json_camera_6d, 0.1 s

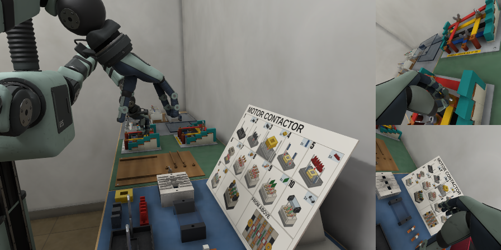R -78 -21 488, 3 97 23, 89 -13 44, 81, tips 13 -10 103, 18 89 104, 3 90 105, -11 90 102. L -209 35 1245, 9 96 26, -30 28 -91, 6, tips 11 -31 104, 19 -50 106, 5 -47 105, -9 -36 46. Base. Camera 394, -4 -97 -23
{"right": {"position": [-0.078, -0.021, 0.488], "rotation": [-0.458, -0.192, 0.868, 0.889, -0.134, 0.439], "gripper": 0.081, "thumb": [0.013, -0.010, 0.103], "index": [0.018, 0.089, 0.104], "middle": [0.003, 0.090, 0.105], "ring": [-0.011, 0.090, 0.102]}, "left": {"position": [-0.209, 0.035, 1.245], "rotation": [0.949, -0.003, -0.315, -0.301, 0.279, -0.912], "gripper": 0.006, "thumb": [0.011, -0.031, 0.104], "index": [0.019, -0.050, 0.106], "middle": [0.005, -0.047, 0.105], "ring": [-0.009, -0.036, 0.046]}, "base": [0.000, 0.000, 0.000]}

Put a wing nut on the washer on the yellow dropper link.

{"right": {"position": [-0.078, -0.020, 0.488], "rotation": [-0.458, -0.193, 0.868, 0.889, -0.135, 0.438], "gripper": 0.081, "thumb": [0.013, -0.010, 0.103], "index": [0.018, 0.089, 0.104], "middle": [0.003, 0.090, 0.105], "ring": [-0.011, 0.090, 0.102]}, "left": {"position": [-0.208, 0.038, 1.245], "rotation": [0.950, 0.008, -0.312, -0.302, 0.279, -0.911], "gripper": 0.000, "thumb": [0.014, -0.044, 0.100], "index": [0.018, -0.041, 0.102], "middle": [0.005, -0.044, 0.104], "ring": [-0.009, -0.036, 0.046]}, "base": [0.000, 0.000, 0.000]}
